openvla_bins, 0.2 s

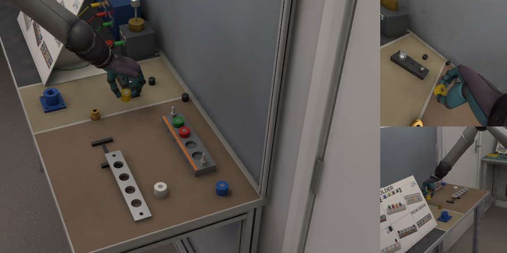R -173 -94 1605, -1 77 64, 92 -24 31, 23, tips 15 27 124, 23 65 125, 6 65 125, -10 40 59, -21 40 53. Base. Camera 1021, 1 -77 -64

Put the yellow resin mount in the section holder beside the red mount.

129 121 122 128 128 128 22 128 129 128 128 128 128 128 128 128 128 128 128 128 129 127 128 128 128
